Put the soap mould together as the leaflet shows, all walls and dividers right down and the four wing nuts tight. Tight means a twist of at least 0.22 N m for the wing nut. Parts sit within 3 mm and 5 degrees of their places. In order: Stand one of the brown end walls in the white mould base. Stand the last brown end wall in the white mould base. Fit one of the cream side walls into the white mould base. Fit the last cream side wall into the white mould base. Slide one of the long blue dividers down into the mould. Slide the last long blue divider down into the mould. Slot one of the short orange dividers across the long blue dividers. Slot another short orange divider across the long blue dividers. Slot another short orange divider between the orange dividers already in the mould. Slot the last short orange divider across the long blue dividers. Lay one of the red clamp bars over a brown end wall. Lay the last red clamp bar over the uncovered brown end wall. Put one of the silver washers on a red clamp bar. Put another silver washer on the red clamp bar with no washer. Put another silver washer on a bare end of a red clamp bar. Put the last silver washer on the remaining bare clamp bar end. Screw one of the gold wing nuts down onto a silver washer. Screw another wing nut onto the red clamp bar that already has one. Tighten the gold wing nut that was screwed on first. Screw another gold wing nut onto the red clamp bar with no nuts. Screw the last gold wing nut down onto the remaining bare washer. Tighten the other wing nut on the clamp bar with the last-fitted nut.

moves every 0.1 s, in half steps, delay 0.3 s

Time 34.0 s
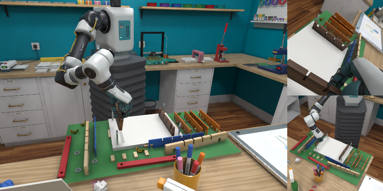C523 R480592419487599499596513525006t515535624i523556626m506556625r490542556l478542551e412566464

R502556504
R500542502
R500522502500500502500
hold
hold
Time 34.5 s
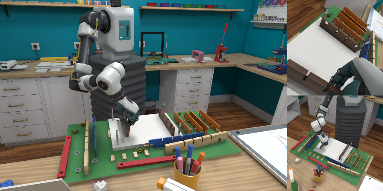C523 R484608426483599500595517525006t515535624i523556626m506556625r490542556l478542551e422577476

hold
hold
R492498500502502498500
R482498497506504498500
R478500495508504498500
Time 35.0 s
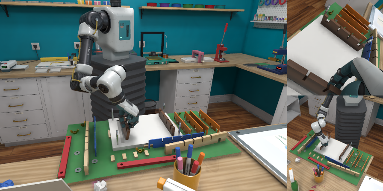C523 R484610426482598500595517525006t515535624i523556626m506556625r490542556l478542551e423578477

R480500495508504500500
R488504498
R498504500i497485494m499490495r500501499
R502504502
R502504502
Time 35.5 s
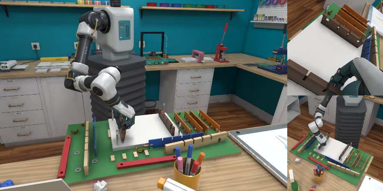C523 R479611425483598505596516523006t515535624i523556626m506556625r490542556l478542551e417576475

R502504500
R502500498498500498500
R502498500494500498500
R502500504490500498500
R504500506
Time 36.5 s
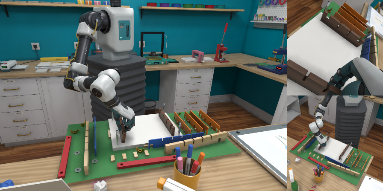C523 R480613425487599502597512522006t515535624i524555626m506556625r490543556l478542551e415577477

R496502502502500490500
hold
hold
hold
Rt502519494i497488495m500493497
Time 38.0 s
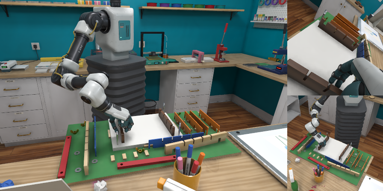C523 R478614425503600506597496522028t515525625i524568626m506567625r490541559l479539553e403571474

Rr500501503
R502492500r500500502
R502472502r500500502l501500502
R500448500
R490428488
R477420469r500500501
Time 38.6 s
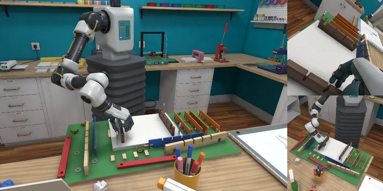C523 R478613425503600506597496522027t515526624i524568626m506567625r490541565l478539558e403571474

R460442446498498500500
R447472426496498502500
R441492418496498502500
R439496415
R439498415496498502500
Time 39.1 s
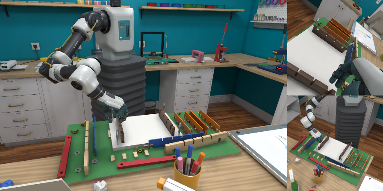C523 R472598416502600504597497523026t515526624i524568626m506567625r490541566l479539559e395559465

R439500415
R443520422496498502500
R453540436496498502500
R473554465
R488552488
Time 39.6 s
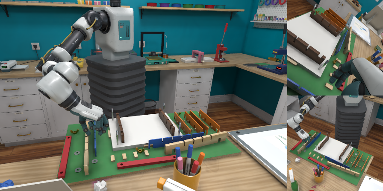C523 R455598393502600502597498524026t515526624i524568626m506567625r490541566l479539559e399552457

R498532500
hold
hold
hold
hold
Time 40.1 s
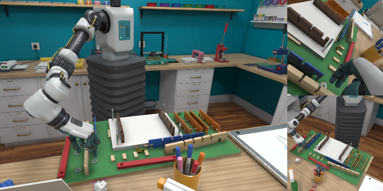C523 R450610385501600501597499525026t515526624i524568626m506567625r490541566l479539559e410554453

R502514504498500502500
R502530504
R502536506
R500532504
R500518504
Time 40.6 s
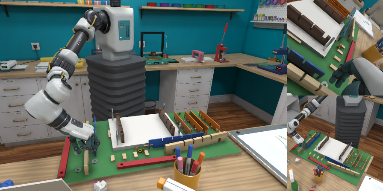C523 R450612386500600500597500525026t515526624i524568626m506567625r490541566l479539559e410554454

hold
hold
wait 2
Rt500505500i500494500m500495500
hold
Rt500505500i500493500
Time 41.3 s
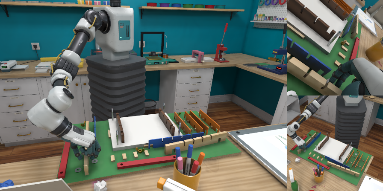C523 R450618386500600500597500525026t515526624i524568626m506567625r490541566l479539559e413556454

Rt500505500i500493500m500495500
Rt500505500i500493500m500495500
Rt500505500i500493499
Rt500501500i500498499m500495500
Rt500500499m500495500
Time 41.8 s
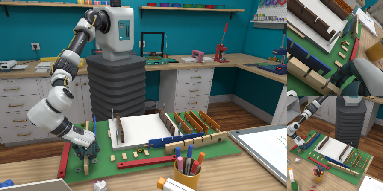C523 R450618386500600500597500525013t515532625i524559626m506561625r490541566l479539559e413556454

Rt500503499i499497499m501500500
Rt501514496i498493498m500497498r500500499l500500499
Rt502523493i498489497m500493496r500500497l500500497
Rt503528489i497486495m499488494
Ri497485494r500500497
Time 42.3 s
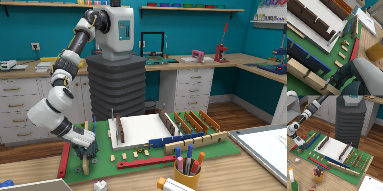C523 R450618386500600500597500525010t515532625i524557626m506557626r490541566l479539559e413556454

R502492504i496484493m499488493r500500497l501501497
R500468504
R500440502i497485494r499500497
R500410502r499500497l500500498
R502394506500502500500
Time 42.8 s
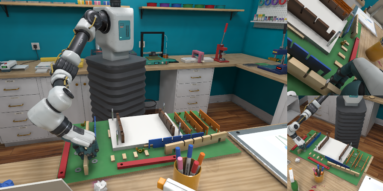C523 R450616386500600500597500525006t515535624i523556626m507556625r491540561l479540555e412556454

R508402512500512500500m499488495r500501497l500500498
R517422519500522500500
R527452525502530500500
R531480527502536500500m498488494r500501499l500501499
R533496529500538498500
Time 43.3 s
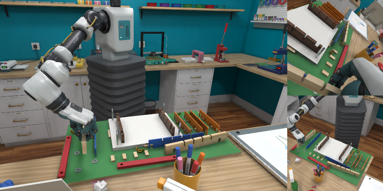C523 R451595387500600499598500520006t514535624i525556626m507557625r490541558l479540552e402550454

R533498529500538498500
R531496529500538500500t504526489r500501499l500501499
R533496529500540500500
R535496529500540498500
R535496529500538498500
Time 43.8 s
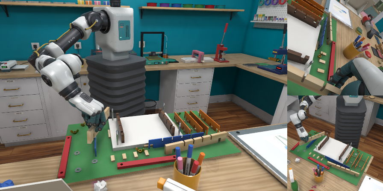C523 R460591394499600499599501484006t514535624i525556626m506557625r490542556l478541551e388547460

R533496529500538498500
R533496529500538500500
R533498529500538500500
R535496527500540500500
R533496527500540500500
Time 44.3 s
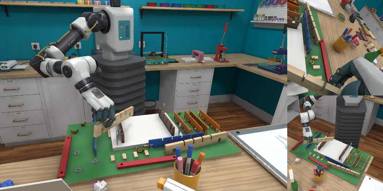C523 R467591401500600499589500453006t514535624i525556626m506557625r490543556l478542551e387552465

R533498527500538500500t505526489
R533498529500538500500
R533498529500538500500
R533496527500538500500
R533498527500538502500
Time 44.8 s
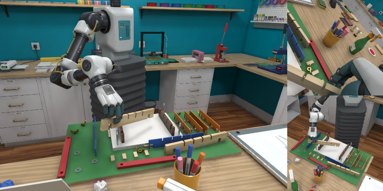C523 R476591408500600499567499425006t514535624i525556626m506557625r490543556l478542550e401571475

R533500527500538502500
R531502527500536502500
R523510521500528502500
R515520515500518500500
R508532508500510500500
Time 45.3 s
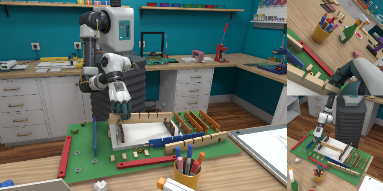C523 R484591415500600499537499407006t515535624i525556626m506557625r490543556l478542550e430584489

R502536504
R500524502
hold
R502498502
hold
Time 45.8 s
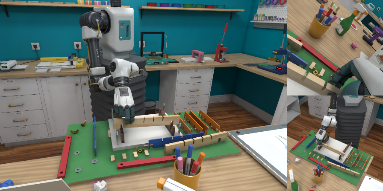C523 R487599417500600500525500403006t515535624i525556626m506557625r490543556l478542550e439587499

hold
hold
R498506502500504494500
R498516502501510486500
R498516502
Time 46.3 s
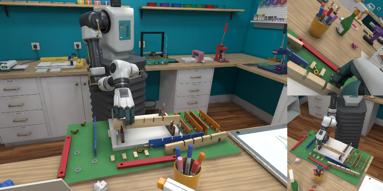C523 R487599417500600499525499403006t515535624i525556626m506557625r490543556l478542550e439587499

R498510502t506526489m499487493
R500506502
R502510502
R502516502
R502522502
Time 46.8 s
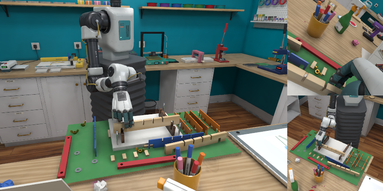C523 R486603417506600500521498402006t514535624i525555626m506557625r490543556l478542550e435587500

R500522502
R500516502
hold
R504510504
R504510506
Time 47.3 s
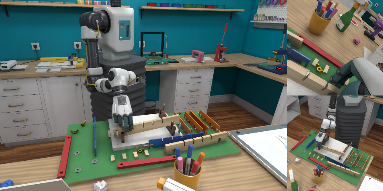C523 R486607417506600499521498402006t514535624i525555626m506557625r490543556l478542550e434588502

R504510508
R504512508
R504514508
R504516506t508526490i496485494
R506516504
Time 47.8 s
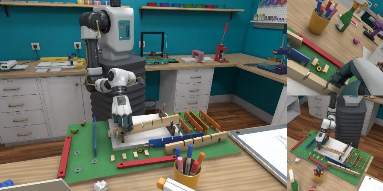C523 R486608417506600499521497402006t514535624i525555626m506557625r490543556l478542550e434588503

R506514504
hold
hold
R504502504502500500500
R504490504
R504480502500500500500
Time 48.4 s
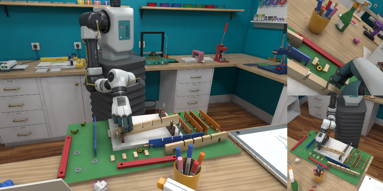C523 R486608417506600498521497402006t515535625i525555626m506557625r490543556l478542550e434588503

R504470502
R502466502498500500500
R500468502
R498478502t505528488i495485493m499490495
hold
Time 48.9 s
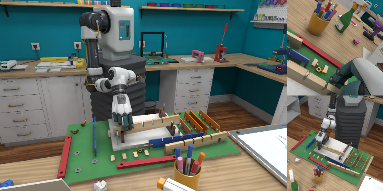C523 R486605417506600499521497402006t516534625i526555626m506556625r490543556l478542550e434588502

hold
hold
hold
R496500500502500500500
R494506500504498498500t503527489
R494508500504498496500
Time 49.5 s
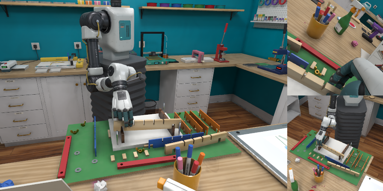C523 R486602417506600498521497402006t517534625i525555626m505556624r490543556l478542550e435588501

R496510500504500496500
R498510500504500496500
R498512500504498496500
R498512502504498494500
R498510502504500496500
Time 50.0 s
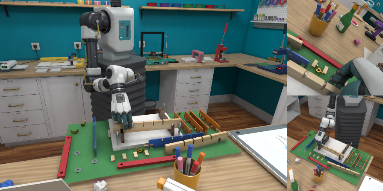C523 R486605417509600502522500402006t517534625i525555626m505556624r490543556l478542550e432587500

R500504502
R502498502502500498500
hold
Rt502527489m500491496
hold
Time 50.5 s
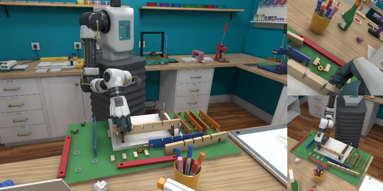C523 R485608417511599505523502403006t517534625i525556626m505556624r490543556l478542550e428587499

hold
R504502502498496502500
R508504502496492504500
R508504502
R504502502
R500502502
R500502502
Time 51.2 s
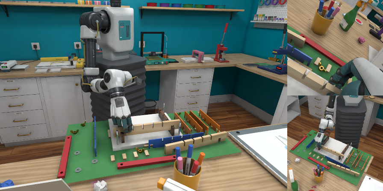C523 R486608417510599504525502403006t516535625i525556626m506556624r490543556l478542550e429587499

R500504502
R502506502
Rt501527489
hold
hold
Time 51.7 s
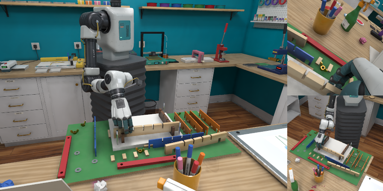C523 R486610417510599504526501403006t516535625i525556626m506556624r490543556l478542550e429587500

R500506502500500498500
R500514502500500496500
R500516502500500496500
R500514502500500496500
R500508502
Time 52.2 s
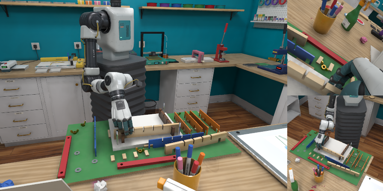C523 R486612417511599504526501403006t516535625i525556626m506556624r490543556l478542550e429587500

hold
hold
R502502502t500514495i497492497m500496498
Rt500501500i500500501m500499500
Rt500498500i500502500m500502500
Rt500496500i501504500m500504500
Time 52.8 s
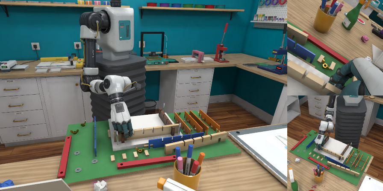C523 R486614417513599504526501403007t516534625i524556626m506556624r490543556l478542550e427587501

Rt500491499i501513500m500511500r500499502l500499501
Ri500513499m500512500r500497503l501498505
Rt499495500i499508499m500507501r500498506l500499504
Rt499500500i498501499r500499504l501498504
Rm501499501r500500503l500499505
Rr500500502l501499505
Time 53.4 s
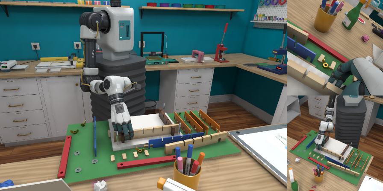C523 R486615417513599504526501403028t516525624i525568626m506568625r490540558l478540553e427588501

R502486500i500499500r500500502l500501505
R502464498r500500502l501500504
R508440496500498502500r500500502l500501504
R516422495r500500502l500500501
R537428487498494506500r500500502l500500499
